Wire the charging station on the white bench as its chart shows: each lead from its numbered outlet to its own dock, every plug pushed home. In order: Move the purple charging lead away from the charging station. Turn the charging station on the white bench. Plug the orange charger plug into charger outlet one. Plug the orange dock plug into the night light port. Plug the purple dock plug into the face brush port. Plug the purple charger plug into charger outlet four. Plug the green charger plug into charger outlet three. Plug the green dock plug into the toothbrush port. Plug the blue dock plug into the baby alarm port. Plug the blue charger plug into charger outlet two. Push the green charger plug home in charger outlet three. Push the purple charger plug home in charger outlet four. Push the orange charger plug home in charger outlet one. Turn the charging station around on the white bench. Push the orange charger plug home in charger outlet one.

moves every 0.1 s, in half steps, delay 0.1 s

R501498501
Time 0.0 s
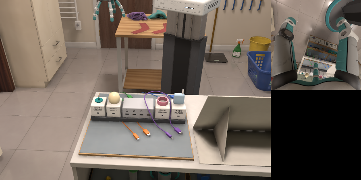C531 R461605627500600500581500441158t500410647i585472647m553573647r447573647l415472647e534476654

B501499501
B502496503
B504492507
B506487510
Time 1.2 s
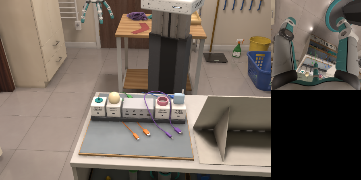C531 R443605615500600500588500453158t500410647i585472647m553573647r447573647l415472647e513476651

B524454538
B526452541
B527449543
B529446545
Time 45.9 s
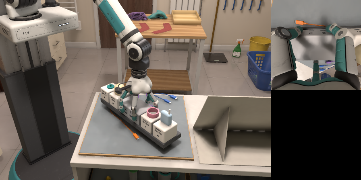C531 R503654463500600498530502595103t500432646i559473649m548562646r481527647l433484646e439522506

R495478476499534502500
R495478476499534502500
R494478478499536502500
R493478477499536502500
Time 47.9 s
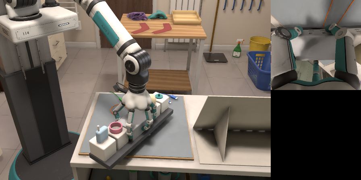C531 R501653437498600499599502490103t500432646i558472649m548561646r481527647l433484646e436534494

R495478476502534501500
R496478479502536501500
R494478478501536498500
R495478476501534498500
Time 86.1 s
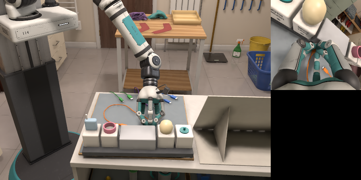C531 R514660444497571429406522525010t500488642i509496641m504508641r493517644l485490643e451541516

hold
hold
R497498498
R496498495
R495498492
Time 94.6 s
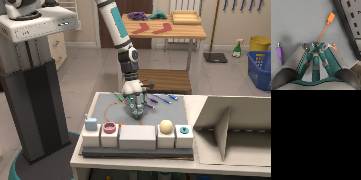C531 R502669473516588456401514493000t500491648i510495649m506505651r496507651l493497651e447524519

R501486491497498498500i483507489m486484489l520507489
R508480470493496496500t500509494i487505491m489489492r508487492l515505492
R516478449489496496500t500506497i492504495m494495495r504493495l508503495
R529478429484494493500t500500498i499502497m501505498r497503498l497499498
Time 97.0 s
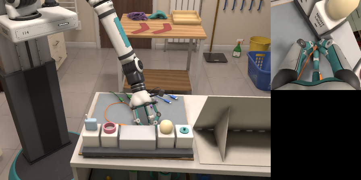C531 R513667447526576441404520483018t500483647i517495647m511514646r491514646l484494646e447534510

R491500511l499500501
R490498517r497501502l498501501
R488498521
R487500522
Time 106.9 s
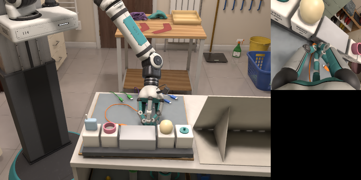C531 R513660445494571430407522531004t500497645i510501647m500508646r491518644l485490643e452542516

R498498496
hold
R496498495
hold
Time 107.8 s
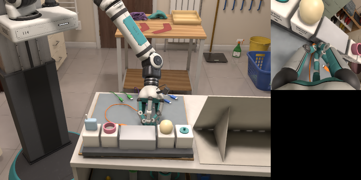C531 R513660445494571430407522531004t500497645i510501647m500508646r492518644l486490643e452542516

R500500507481500512500
R502502508477500514500
R502502508476500516500
R501502505476500516500
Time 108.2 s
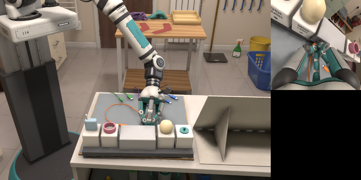C531 R514660446489562423406518529004t500497645i510501647m501508646r492518644l486490643e454548519

R501502505480500514500
R498500503488500509500
R497498501
hold
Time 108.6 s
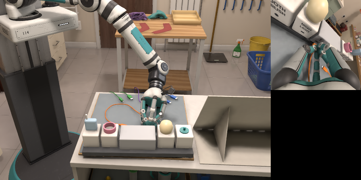C531 R514661447483550415404512527004t500497645i510501647m501508646r492518644l486490643e456558522

R497498501
hold
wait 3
R497496498
hold
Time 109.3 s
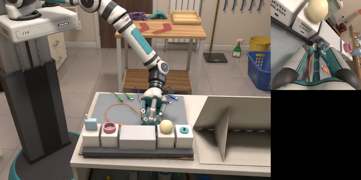C531 R514661447483550415404512526004t500497645i510501647m501508646r492518644l486490643e456558523

R497494498
hold
R498496499
hold
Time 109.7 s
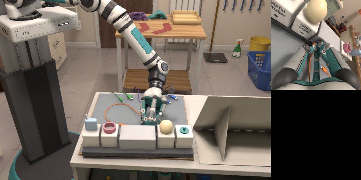C531 R514660446483550415404512526004t500497645i510501647m501508646r492518644l486490643e456557522

hold
R496498500
hold
R497498498
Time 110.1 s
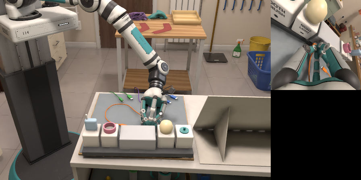C531 R514660446483550415404512526004t500497645i510501647m500509646r492518644l486490643e456558522

hold
R496496495
hold
hold
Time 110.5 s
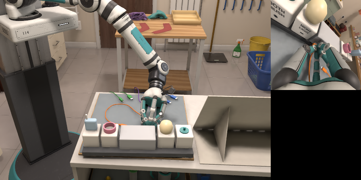C531 R514660446483550415404512526004t500497645i510501647m500508646r492518644l486490643e456558522

hold
R497498501
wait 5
R497498498
R498498496
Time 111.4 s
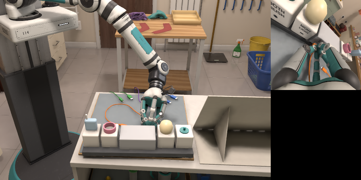C531 R514660446483550415404512526004t500497645i510501647m501508646r492518644l486490643e456558522

hold
Rt500508495
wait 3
R496498495
R497498493
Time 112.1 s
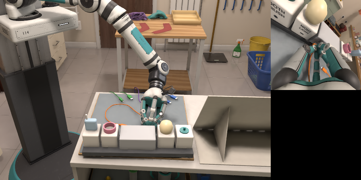C531 R514660446483550415404512526004t500497645i510501647m501509646r492518644l486490643e456558522

R497498493
R495498492
hold
R495498492
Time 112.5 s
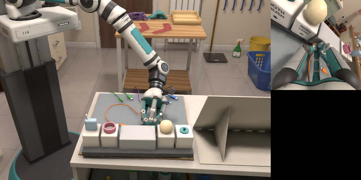C531 R514660445483550415404512526004t500497645i510501647m500509646r491518644l486490643e455558522

hold
R495496492
hold
R496498491
hold
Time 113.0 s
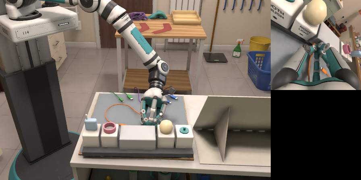C531 R514660445483550415404512526004t500497645i510501647m500509646r492518644l486490643e455558522

hold
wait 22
R494498494
R495498492
R496498491
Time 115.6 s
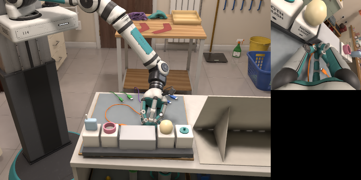C531 R514660444483550415404512526004t500497645i510501647m500509646r491518644l486490643e455558521

R496498491
R496498491
R495498492
R495498492
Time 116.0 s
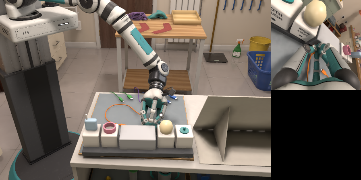C531 R514660443483550415404512526004t500498645i510501647m500509646r491517644l486490642e455558521

R496498491
hold
R496498491
hold
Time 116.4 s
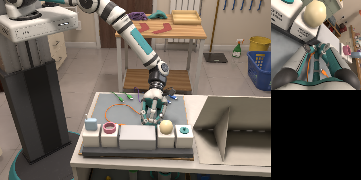C531 R514660443483550415404512526004t500498645i510501647m500509646r491518644l486490642e455558521

hold
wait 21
Rt500511493i479502487m493482487r505487493l508509495
Rt500518487i470505477m487474477r511479486l518513487
R496500495t500521484i466506472m484470472r514476482l522514484
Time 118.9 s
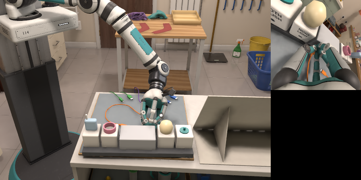C531 R514660443483550415404512527004t500498645i510501647m500509646r491517644l486490642e455558521

Ri466506471m484470471l521515483
R498502496t500520484r513476482
Rt500520484
hold
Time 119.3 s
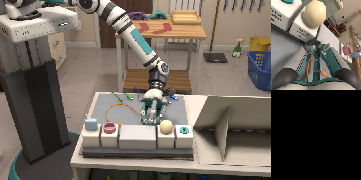C531 R514660443483550415404512527002t500499644i509503646m500509646r493516643l489489642e455559521

hold
R497500493
R496500491
R497500489
R497500489
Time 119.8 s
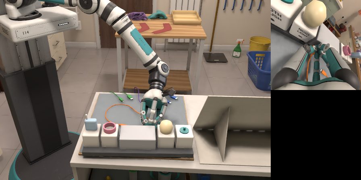C531 R514660443482550415404512527002t500499644i509503646m500509646r493516643l489489642e455559521

R498498499500500500500
hold
hold
R497498498
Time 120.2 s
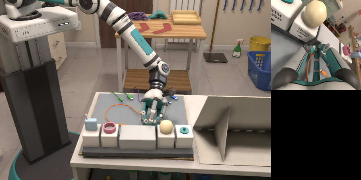C531 R514660443482550415404511527002t500499644i509503646m500509646r493516643l489489642e455559521

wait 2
R496498495
R496498491499500497500
R497498489
R497500489
R497500489
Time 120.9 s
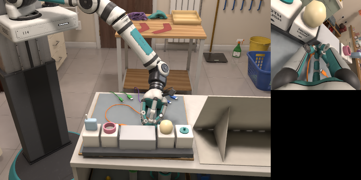C531 R514660443482550415404512527002t500499644i509503646m500509646r493516643l489489642e455559521

hold
hold
hold
R497500486
R496500484
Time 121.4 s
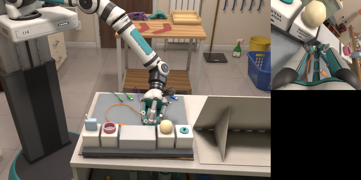C531 R514660443482550415404512527002t500499644i509503646m500509646r492516643l489489641e455559520

R496500484r513477482
R495500488t500519485m485470472l518514485
R495500485
R496500484t500496504i496495503m506497501r494503504l492504506
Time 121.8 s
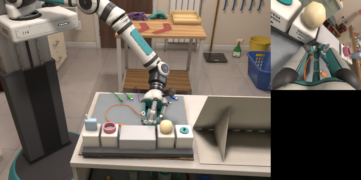C531 R514660442483550415404512527002t500500643i508504645m499509646r492516643l490490641e455559520

R494500483i495495504l494504506
Ri495495503
R493502480t500498501l500505502
Rm507494500l502506501
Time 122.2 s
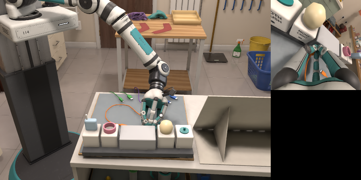C531 R515659442483550415404512526011t500496647i506506649m498513647r487521647l486490646e455559520

Rl503506500
Rl504506500
Rl505507499
Rl506507499
R497500498500500500500l507507498
R494500494l509508500
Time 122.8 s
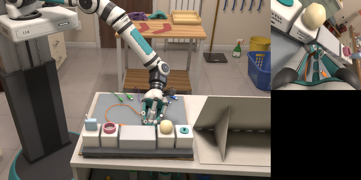C531 R515660442483550415404512526013t500496647i504507648m497514647r486521648l487491649e455559520

R491502488t500495500i502494500m504497500r509486499l506507499
R489502491t500492499i510489497m506500499r509486498l501505495
R490504494t500497499i509491496m506495499r512481496l505507492
R494502499t500495500i513490495m507499500r510484494l503508491
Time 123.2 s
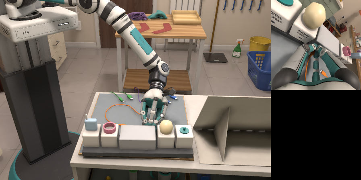C531 R514660442483550415404512527012t500492646i507503648m498512646r488518650l488489651e455558520

R495496504t500497501i509491499r509484493l504509493
R498492508t500493502i510491501m506502501r505487493l501509494
R500492512i508493504r504486492l501510495
R500492516499496495500t500492501i510494503m505505500r501489491l498510495
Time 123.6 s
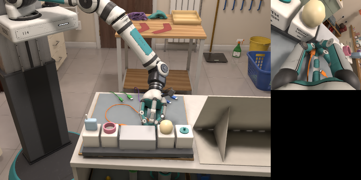C531 R514660442483550415404512527010t500490645i515494642m506510646r493515650l487488646e455558520

R498492520496494491500t500491500i512495503m505507500r497493492l495510496
R497490521495492485500t500490500i509498501m506509500r493497492l491509497
R496494519495492485500t500489500i505501501m506510500r489502494l488509497
R496492514497492486500t500489500i504501501m507510500r485507497l487507498
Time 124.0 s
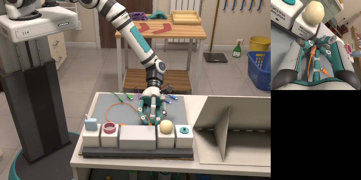C531 R514659446489548413404519522022t500479646i527488646m512516646r494515644l478491644e455553522

R496494511497492489500t500489500i506500501m507510500r482510499l487504499
R496494507497496493500t500489500i509498500m507510500r482513500l486502499
Rt500491500m506508500r485513501l489497501
Rr492510503l494495502
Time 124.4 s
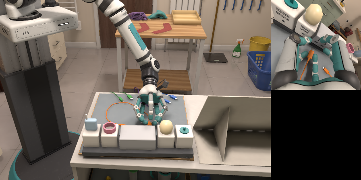C531 R514658449497547412405527517052t500465647i533489647m520527646r477525641l461497642e455548523

Rr502504505l502493504
Rr506501504l506494503
Rl507496502
Rr504498501
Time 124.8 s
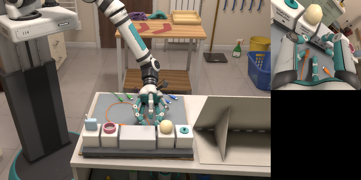C531 R514658449497547412405527517067t500460646i538487646m524532646r472534646l457490646e455548523

hold
hold
hold
R497498501504500500500t500501500
R499500502511498502500t500503499i496502499m498497499r503496499l504501499
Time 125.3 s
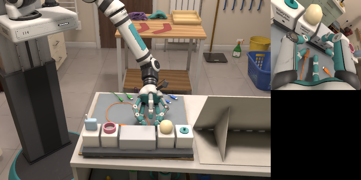C531 R514658449497547412405527517064t500460646i538487646m524533646r476532647l462488646e455548523

R499500502518496501500t500514495i481506493m489484493r512484493l519506493
R499502502527494502500t500502500i498501500m499499500r502498500l502500500
R498504503532492501500t500502502i499500502m499499502r501499502l501500502
R498504503533492499500t500499503i502499504m501502504r499502504l498499504
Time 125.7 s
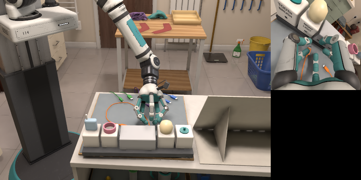C531 R515659449499560420404523518047t500467645i529491644m519525644r482524644l471491644e454544522

R498506503531492500500t500503501
R498506503524492498500t500505500i496502500m497497500r503496500l505501500
R498506503515494498500i497501499m498497499r502498499l503501499
R499502502511498497500t500510496i486505494m492489495r509488494l514504494
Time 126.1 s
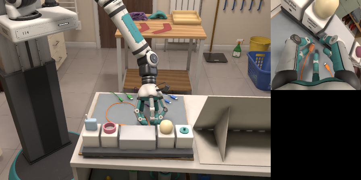C531 R515662451504575434403520516045t500469647i529491647m518526647r482524647l471490647e451537518

Rt500501500i499500500m500499500r501499500l501501500
Rt500501500i499500500m500499500r501499500l501501500
Rt500506498i493502497m495493497r505494497l507503497
Rt500499501i503499501m501501501r498503501l497499501
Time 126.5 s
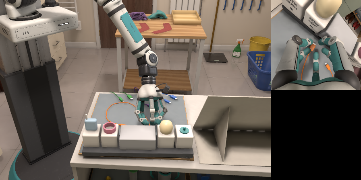C531 R515662451505577436403520517037t500473646i524492645m516522645r485520646l476492645e451536517

R497500498500498500500
R497512493
R496524491500496500500
R497524489i501500501
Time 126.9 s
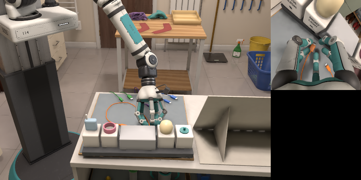C531 R515664450505577436403520515039t500473647i526491646m516522646r484522646l474492646e451537516

R498518492t500502500i500500501m500500501r500499501l501500501
R497510498t500501500i499501500m499499500r500499500l501500500
R496504502t500504498i495502498m497496498r503496498l505501498
R496504507t500508497i490503496m494491496r506491496l509503496
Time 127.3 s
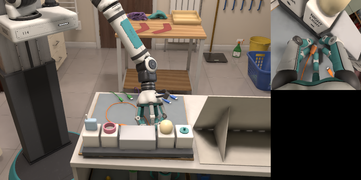C531 R515668449506577436403520514037t500474647i526492647m516522647r485522646l475491646e451541515

R498504508i490503496m494492496r505492496l509504496
R496502507t500508497i489503495m493491495r506490495l510505495
R497500505r504491495l509506495
Rr503491496
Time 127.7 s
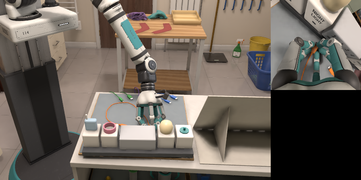C531 R515669450506577436403520514019t500483643i515495642m509513642r492518643l482491643e451542515

Ri498501499
Rt500498501i503499501m502502502r498495499l501505499
Rt500499500i501500500m501501501r499493498l503506498
Rt500500499i500501500m500499500r499492497l504506498
